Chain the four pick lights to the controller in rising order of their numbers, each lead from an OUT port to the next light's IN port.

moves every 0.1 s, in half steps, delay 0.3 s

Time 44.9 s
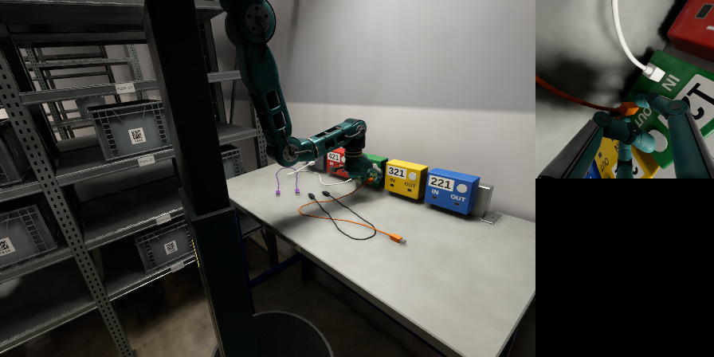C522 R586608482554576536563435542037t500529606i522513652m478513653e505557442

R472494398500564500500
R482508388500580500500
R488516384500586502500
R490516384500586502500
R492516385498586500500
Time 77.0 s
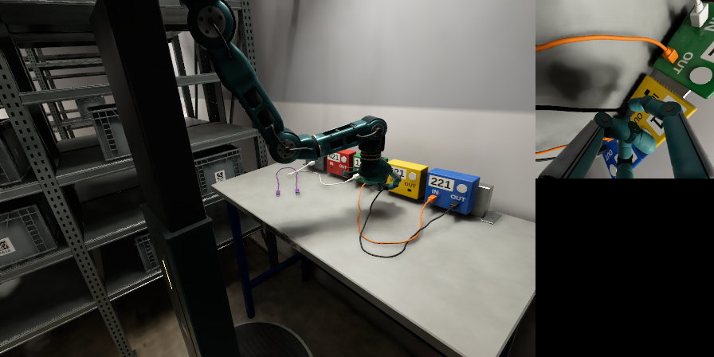C522 R590603455553577537563436544024t500529605i513508649m486508649e505550433

R512514526501502498500
R513508520501502498500
R514502516
R516500512
R514500511
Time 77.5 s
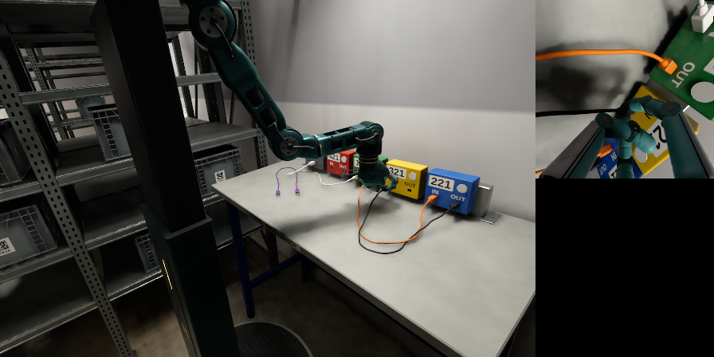C522 R592608462555576536563434542024t500529605i513508649m486508649e507549436

R514500509
R508500506
hold
hold
hold
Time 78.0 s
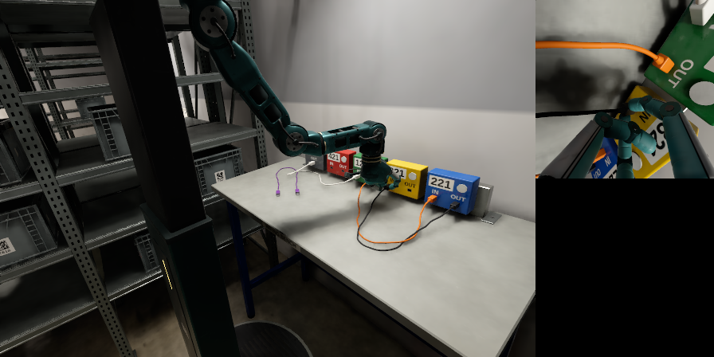C522 R595608464555576536563435542023t500529605i513508649m486508649e511547437

R515498510
R523498516
R526498519
R528500520i489494494m511494494
R531500519
hold
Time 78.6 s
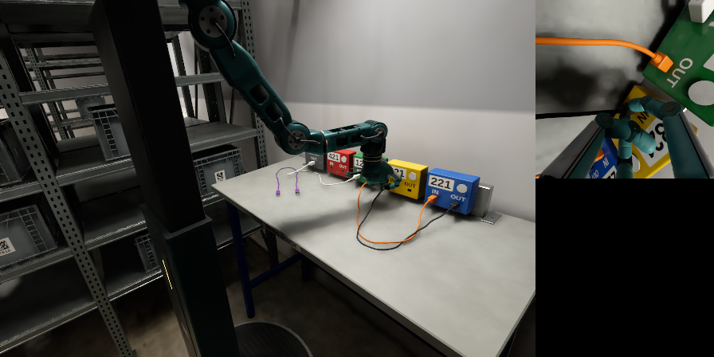C522 R596608465554576536563435542023t500529605i513508648m487508649e513546438

R514498509t500500501
R504496502
R496498498
R492498494
R490498493
